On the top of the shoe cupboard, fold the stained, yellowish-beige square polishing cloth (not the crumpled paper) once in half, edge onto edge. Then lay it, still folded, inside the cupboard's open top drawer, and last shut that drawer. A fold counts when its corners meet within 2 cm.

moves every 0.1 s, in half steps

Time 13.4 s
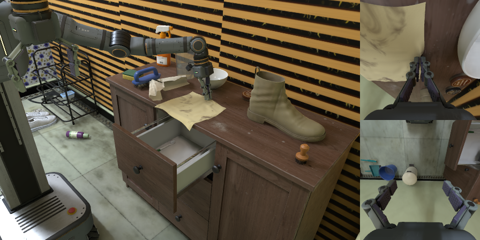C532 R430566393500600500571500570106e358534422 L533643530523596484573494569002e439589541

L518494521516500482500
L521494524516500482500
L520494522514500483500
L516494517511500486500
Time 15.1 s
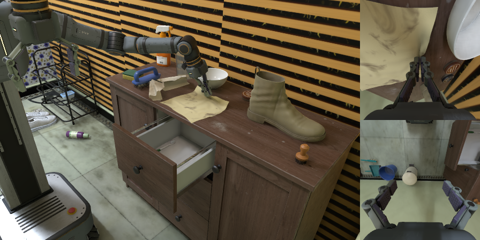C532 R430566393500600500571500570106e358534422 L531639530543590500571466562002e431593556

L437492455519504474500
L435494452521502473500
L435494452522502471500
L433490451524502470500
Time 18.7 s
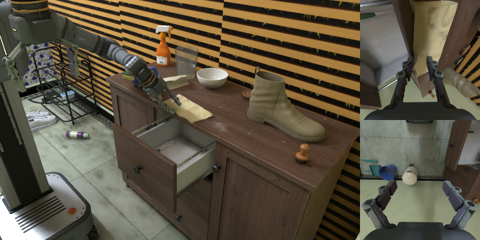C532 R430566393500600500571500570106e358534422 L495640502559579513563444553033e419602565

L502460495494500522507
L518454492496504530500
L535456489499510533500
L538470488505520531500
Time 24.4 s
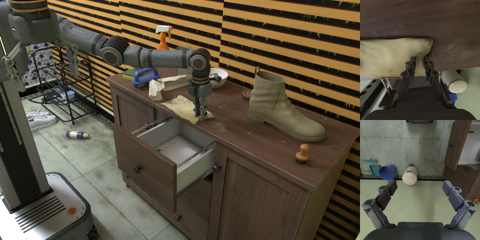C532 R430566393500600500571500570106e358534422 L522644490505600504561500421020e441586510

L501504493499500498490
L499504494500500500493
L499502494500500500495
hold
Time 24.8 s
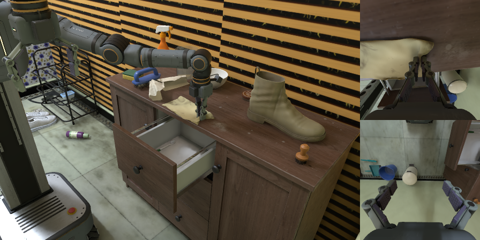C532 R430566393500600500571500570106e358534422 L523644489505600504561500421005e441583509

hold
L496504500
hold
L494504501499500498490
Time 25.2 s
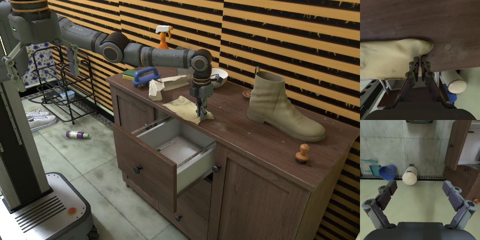C532 R430566393500600500571500570106e358534422 L523644489505600504561500421004e441582508

hold
hold
hold
hold
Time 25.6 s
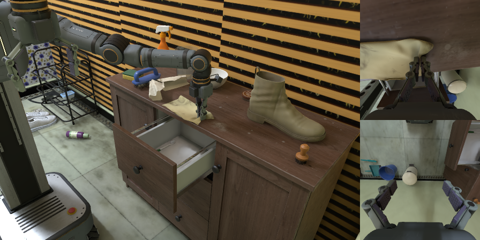C532 R430566393500600500571500570106e358534422 L523644489505600504561499421003e441584509

L494502501
R494492502e502496499 L494496501e502484495
R494478502e502482499 L494482501e502470495
R494460502e502464499 L494462501e502452495
R492444501e503456497 L494442501e500440496
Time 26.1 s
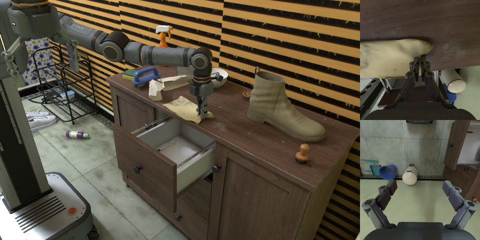C532 R431562393500600500571500570106e358531422 L523641489505600504561500421003e441581509

R490430502e505454496 L492424501e501434497
R489426500e504452494 L492422501e501432497
R490430502e503448497 L492424501e501432497
R492436501e501444497 L494432501e501432497
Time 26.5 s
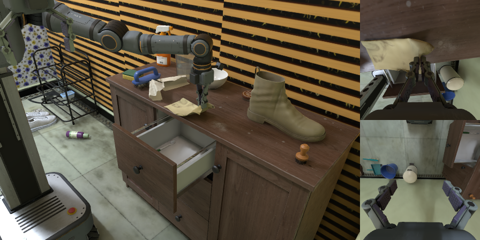C532 R430550393500600500571500570106e358523421 L523629489505600504561500421003e441571509

R493440503e500442500 L494436501e502432495
R493438503e500440500 L492434501e502432495
R492438501e500440500 L492434501e502432495
R492442501e500438500 L492438501e502430495
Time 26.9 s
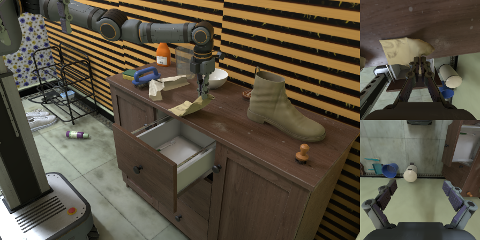C532 R430540393500600500571500570106e358513421 L523619489505600504561500421003e441562509

R492454501e497436503 L492452501e501432493
R492472501e497454503 L494468501
Re498476501
hold
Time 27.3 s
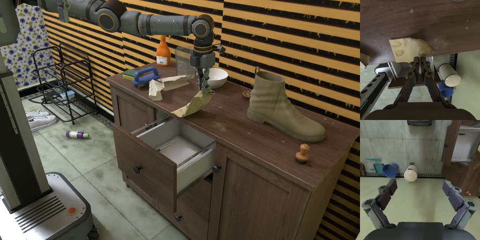C532 R430536393500600500571500570106e358504422 L523615489505600503561500421003e441554508

hold
hold
hold
hold
L489482505498498501500
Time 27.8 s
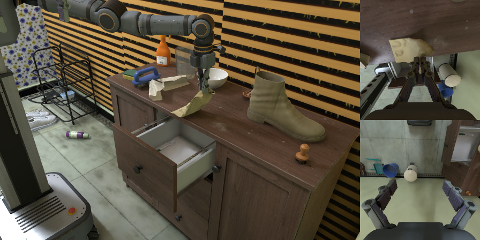C532 R431536393500600500571500570106e358504422 L523615489505600503561500421003e441554508

L488464507496494500500
L483432512494490501500
L480406515493484503500
L474396516492478506500
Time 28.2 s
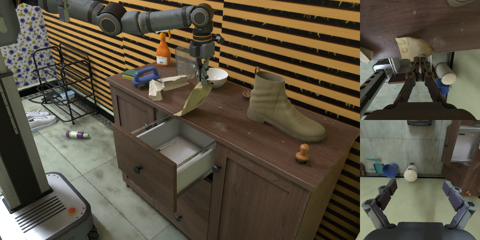C532 R431536393500600500571500570106e358504422 L522605491505600501566497425003e441557513

L469400509490472507500
L461426502491466504500
L456452493493460503500
L451476488492456501500
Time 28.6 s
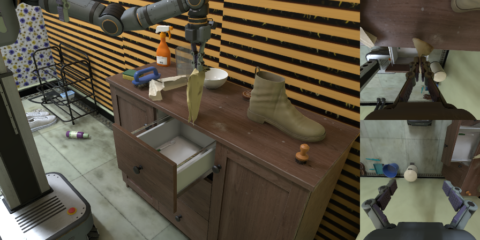C532 R430536393500600500571500570106e358504422 L517593491504600497579495438003e441559517

L449490483492452501500
L448496481489452500500
L446498482488450498500
L446498482487452499500
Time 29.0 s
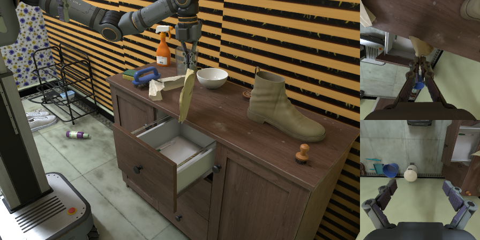C532 R431536393500600500571500570106e358504422 L510593488506600493590492458003e438566524

L446498482487452501500
L448498481488452503500
L447498479489452505500
L447498479489450505500
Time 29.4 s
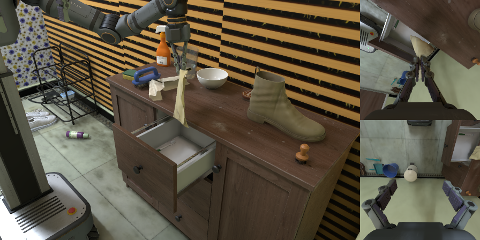C532 R430536393500600500571500570106e358504422 L501593484509599488599490487003e435571531

L448498481490450507500
L448498481490452507500
L450498480492452506500
L454504481492452508500
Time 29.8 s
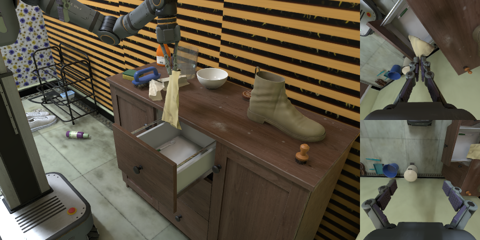C532 R430536393500600500571500570106e358504422 L494593481510599486599492514003e432573535

L458510479493452509500
L464522478495452509500
L469530479498452510500
L473536479500452509500
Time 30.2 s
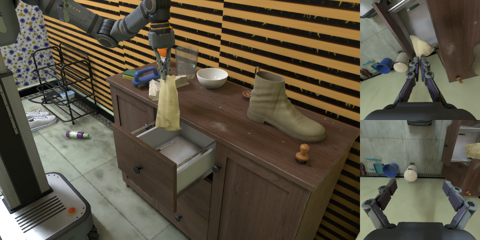C532 R430536393500600500571500570106e358504422 L488597478508599486592498540003e430577536

L473540479500452511500
L475542478500452511500
L475546478501454508500
L475552478503462507500
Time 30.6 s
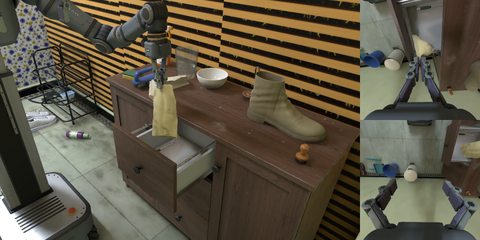C532 R430536393500600500571500570106e358504422 L485604474506599488578503562003e427581532

L475558478507470506500
L479556481507480506500
L483546486507490506500
L490528491506496504500
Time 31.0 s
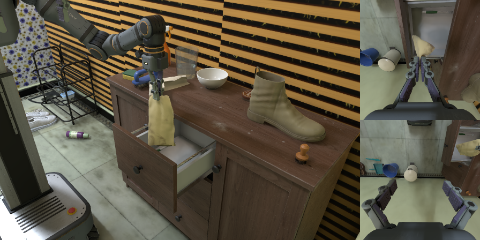C532 R430536393500600500571500570106e358504422 L482612472504600492571503570003e424586527

hold
L496502500
hold
hold
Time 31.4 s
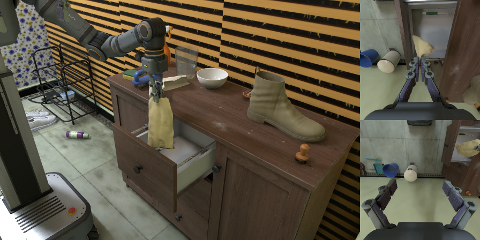C532 R430536393500600500571500570106e358504422 L482614471503600494571502570003e423587525

hold
hold
L499498498
hold
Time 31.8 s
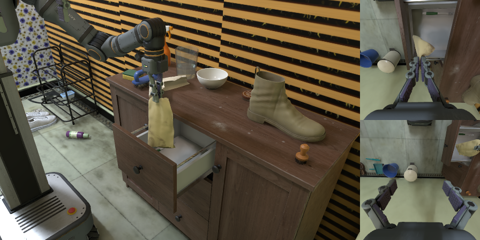C532 R430536393500600500571500570106e358504422 L482614471503600494571502570003e423587525

hold
hold
L498496501
hold
hold
